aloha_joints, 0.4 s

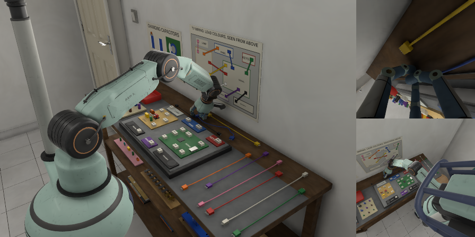R joints -15 66 59 -138 -46 -35, 645 306 10, 7 53 -85, -92 -30 -26, 17, tips 0 -8 142, -12 -7 123, -24 13 151. Torso joints 320. Base. Camera -118 -802 758, 43 76 -49, 84 -53 -8
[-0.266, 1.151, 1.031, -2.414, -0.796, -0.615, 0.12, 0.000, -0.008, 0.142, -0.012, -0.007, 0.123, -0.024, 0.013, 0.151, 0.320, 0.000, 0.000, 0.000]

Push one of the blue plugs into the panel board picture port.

[-0.268, 1.146, 1.031, -2.420, -0.795, -0.607, 0.01, 0.000, -0.005, 0.140, -0.011, -0.007, 0.123, -0.020, 0.010, 0.150, 0.319, 0.000, 0.000, 0.000]
